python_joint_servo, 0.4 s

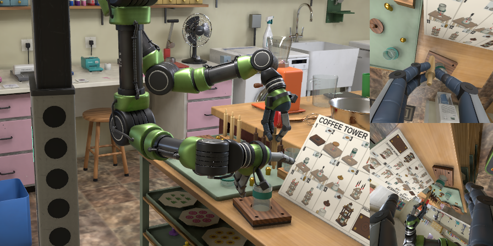R joints 71 -6 104 82 -88 133, 379 -442 225, 57 54 -62, -81 22 -55, 126, tips 0 -75 146, 12 74 147, -12 74 147. L joints -34 27 82 24 -78 143, 551 -149 228, -1 0 -100, 29 -96 -1, 6, tips 0 13 144, 12 -10 146, -12 -9 146. Torso joints 710. Base. Camera -198 -1606 725, 28 92 -27, 96 -29 2
right.servo_j([1.236, -0.103, 1.819, 1.438, -1.530, 2.317])
right.gripper.move(0.126)
right.move_thumb(0.000, -0.075, 0.146)
right.move_index(0.012, 0.074, 0.147)
right.move_middle(-0.012, 0.074, 0.147)
left.servo_j([-0.591, 0.477, 1.430, 0.427, -1.354, 2.488])
left.gripper.move(0.006)
left.move_thumb(0.000, 0.013, 0.144)
left.move_index(0.012, -0.010, 0.146)
left.move_middle(-0.012, -0.009, 0.146)
torso.move(0.710)
base.move(0.000, 0.000, 0.000)

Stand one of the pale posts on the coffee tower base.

right.servo_j([1.236, -0.103, 1.820, 1.439, -1.530, 2.318])
left.servo_j([-0.730, 0.621, 1.147, 0.438, -1.218, 2.432])
left.gripper.move(0.000)
left.move_thumb(0.000, -0.004, 0.136)
left.move_index(0.012, 0.007, 0.138)
left.move_middle(-0.012, 0.006, 0.139)
